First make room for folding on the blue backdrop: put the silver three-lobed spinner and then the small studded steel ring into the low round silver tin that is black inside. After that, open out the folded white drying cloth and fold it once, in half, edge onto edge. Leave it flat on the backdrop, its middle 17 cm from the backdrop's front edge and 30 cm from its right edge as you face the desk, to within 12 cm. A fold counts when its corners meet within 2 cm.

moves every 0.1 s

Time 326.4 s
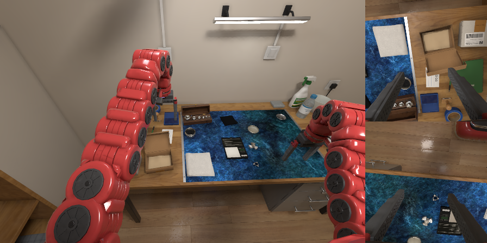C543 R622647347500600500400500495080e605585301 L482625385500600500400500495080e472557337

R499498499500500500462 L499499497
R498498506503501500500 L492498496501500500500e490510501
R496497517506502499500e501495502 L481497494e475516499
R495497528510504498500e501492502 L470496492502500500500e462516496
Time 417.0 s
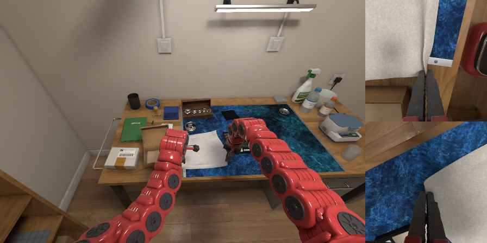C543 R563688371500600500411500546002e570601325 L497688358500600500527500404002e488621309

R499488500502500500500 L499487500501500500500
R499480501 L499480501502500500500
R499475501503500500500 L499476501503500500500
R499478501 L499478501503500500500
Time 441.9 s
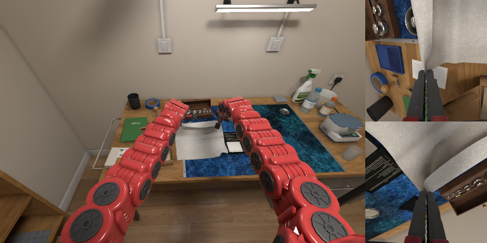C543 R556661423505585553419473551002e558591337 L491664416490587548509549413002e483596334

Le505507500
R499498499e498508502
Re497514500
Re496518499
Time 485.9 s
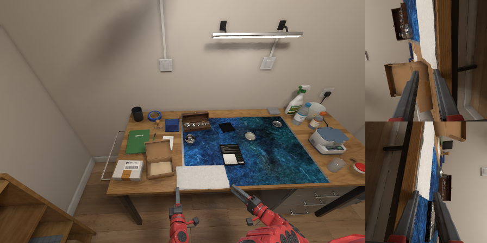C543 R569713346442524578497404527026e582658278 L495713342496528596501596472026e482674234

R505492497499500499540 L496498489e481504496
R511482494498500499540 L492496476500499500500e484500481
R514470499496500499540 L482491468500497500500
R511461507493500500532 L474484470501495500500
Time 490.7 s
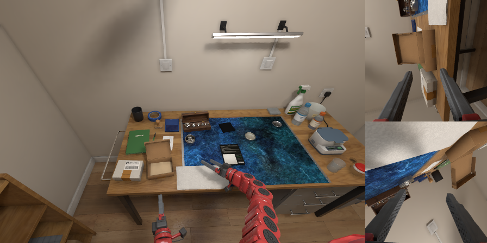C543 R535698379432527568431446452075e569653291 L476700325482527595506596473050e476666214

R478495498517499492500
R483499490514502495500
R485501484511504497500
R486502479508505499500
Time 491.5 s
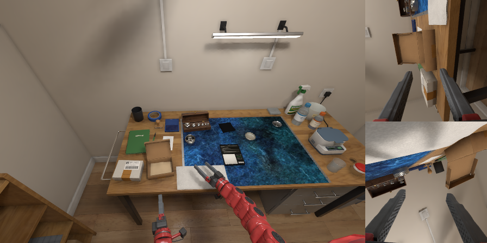C543 R527697372445517582421458455075e574663274 L476700325482527595506596473050e476666214

R524495518489526506500e496497492
R527498522484526507500
R522504519479523508500
R516511512476520507500
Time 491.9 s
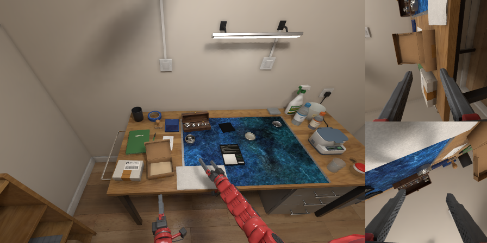C543 R535697378465526590416448483075e572661272 L476700325482527595506596473050e476666214

R506515505474516507500e492486515
R498518497472512505500e491486517
R489518491471507504500e491485520
R485518487471504501500e491483523
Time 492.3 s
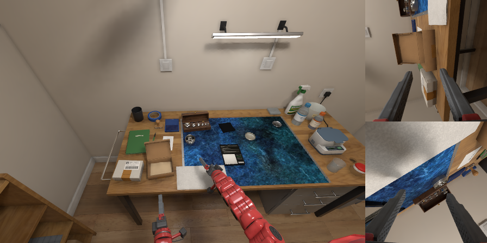C543 R535704379477553581420442515075e569657277 L476700325482527595506596473050e476666214

R484514486472502499500e489481527
R489510488473503497500e488479530
R494505490474503495500e486478533
R499501491476504494500e485477534
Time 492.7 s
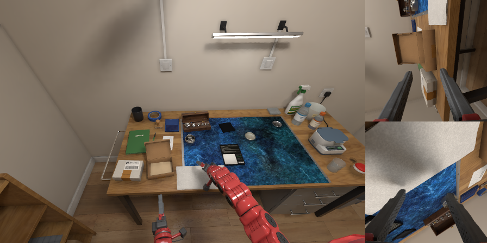C543 R532708375481575563419452533075e566651285 L476700325482527595506596473050e476666214

R503495493478505492500
R506492493479506492500
R508488493480507492500
R509485493482508492500
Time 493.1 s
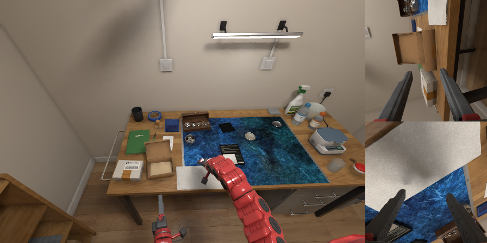C543 R533706373491589545418467547075e561644295 L476700325482527595506596473050e476667214

R509483491483508492500
R508482490484508493500
R508482488485508494500
R507481488486507494500
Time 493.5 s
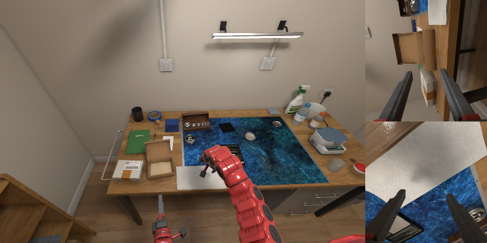C543 R536700369500596530421482558075e556638303 L476700325482527595506596473050e476666214

R506482487488507495500
R505483488489506495500
R503484489490505496500
R503485490491504497500
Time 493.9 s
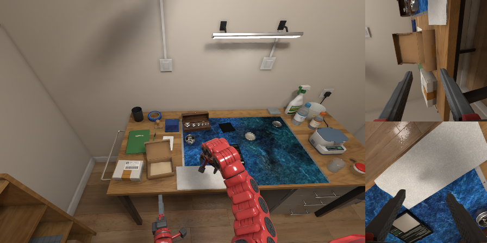C543 R537696366506598519423492564075e552633308 L476700325482527595506596473050e476666214

R502487491493504497500
R503490492494504498500
R501492494496503498500
R501494496
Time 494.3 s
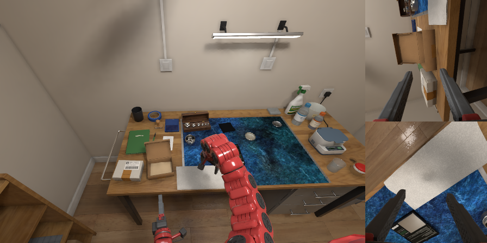C543 R538692363509599511426499567075e550630310 L476700325482527595506596473050e476666214

hold
hold
hold
hold
R500503499e499500501 L500503500e502504501
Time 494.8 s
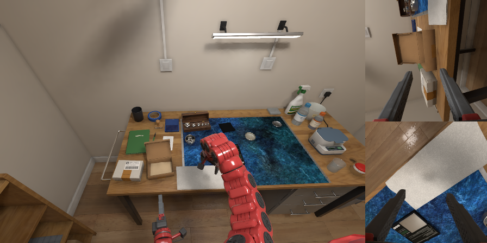C543 R538692363509599510426500567075e550629311 L476700325482527595506596473050e476666214

R500510499e499507501 L500510499e502511501
R500520499e499516501 L500520499e501520501
R499528499e498526500 L500528499e498527502
R500530500e498529500 L500531500e497530503
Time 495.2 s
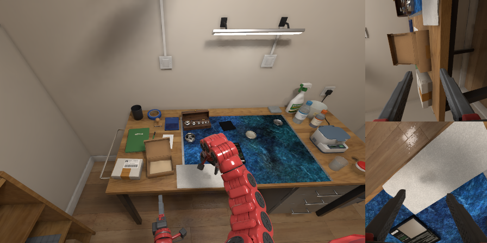C543 R538693363509599510426500567075e550627310 L476702325482527595505596473050e476666214

R500528500500500500500e499528501 L500528500e499528502
R500525500e499527501 L500526499e500527501
R500523499e500526501 L500524499e502525500
R500524499e500526500 L500524499e501526500
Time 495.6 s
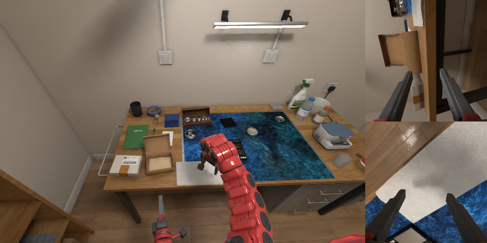C543 R538693363509599510426500567075e550628310 L476702325482527595506596473050e475666214

R500522499e500525501 L500522499e503525500
R499517499e500520501 L500517499e504520499
Le504512498
hold
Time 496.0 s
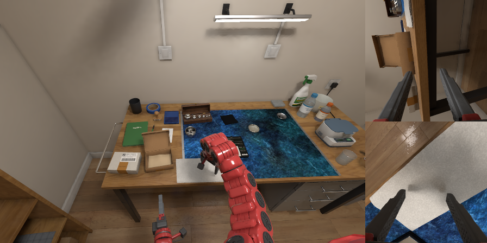C543 R538692363509599510426500568075e550628311 L476700325482527595506596473050e476666214

R500499499
hold
hold
R504508502501500499500
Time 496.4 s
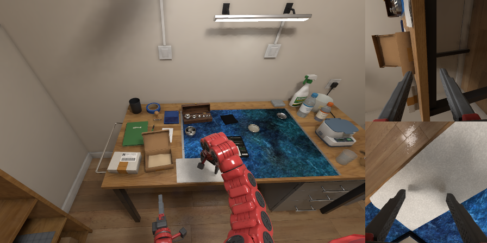C543 R538691363509599510426500567075e550628311 L476700325482527595506596473050e476666214

R508516504503500498500
R508521504
R506519503502500498500
R503513500
